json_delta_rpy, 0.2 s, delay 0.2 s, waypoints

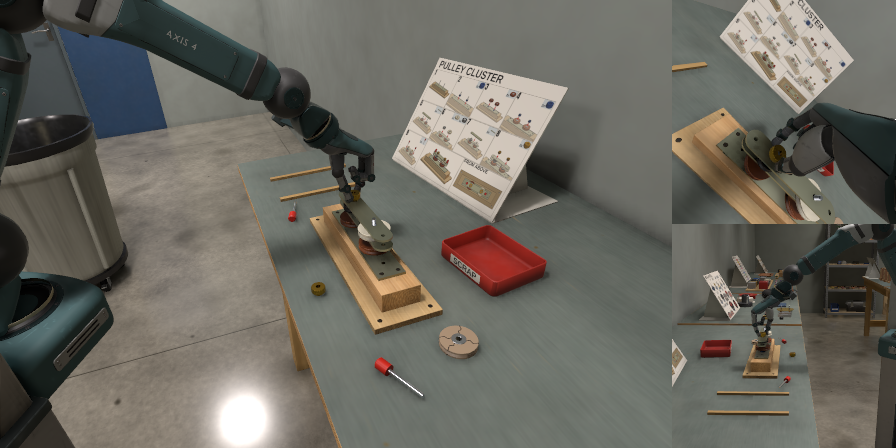R 411 -458 130, 0 0 -100, 59 -81 0, 5, tips 3 33 125, 26 60 126, 7 45 70. Base. Camera -323 -593 505, 84 20 -51, 19 -98 -7

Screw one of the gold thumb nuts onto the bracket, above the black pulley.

{"arm": {"position": {"x": -0.4, "y": 0.0, "z": -0.4}, "rotation": {"roll": 0.0, "pitch": 0.0, "yaw": 0.5}, "grip": 0.03, "thumb": {"thumb_x": -0.7, "thumb_y": -1.1, "thumb_z": -1.0}, "index": {"index_x": 1.8, "index_y": 1.2, "index_z": -1.1}, "middle": {"middle_x": 0.0, "middle_y": 0.0, "middle_z": -0.8}}, "base": {"forward": 0.2, "left": 0.0, "turn_left": 0.1}}
